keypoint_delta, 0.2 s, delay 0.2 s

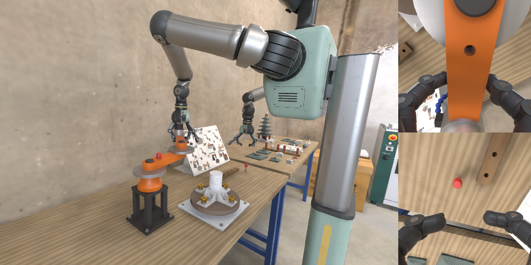R 315 315 1200, 0 100 0, -95 0 30, 39, tips 0 -29 129, 23 102 129, 0 28 131, -23 103 129. L -85 217 924, 0 100 0, -99 0 -17, 37, tips 0 31 145, 23 -80 144, 0 -24 146, -23 -89 140. Base. Camera 496, 1 19 98, 100 -4 0

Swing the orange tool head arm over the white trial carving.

R500500500t500499500i500499501m500500500r500500500 L537500499516500520485499478t500485496i500501501m500519493r500500500 B500500500
